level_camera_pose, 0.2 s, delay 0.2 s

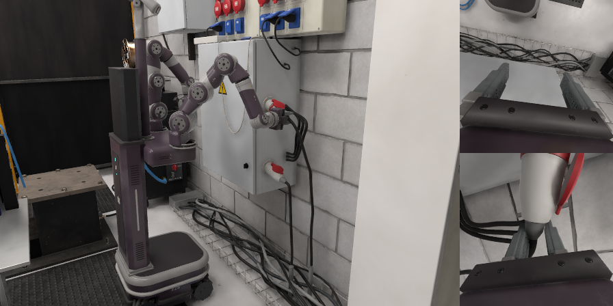R 274 287 1566, 69 8 72, 10 -99 2, 31. L -238 362 1942, 2 100 1, -51 0 86, 94. Camera 1271, -1 28 96, 100 2 0
R568572641569508572510401502031 L441591736502600501449500586094

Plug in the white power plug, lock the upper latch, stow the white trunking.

R568566642569505572506400501021 L440589735501600501449500586094
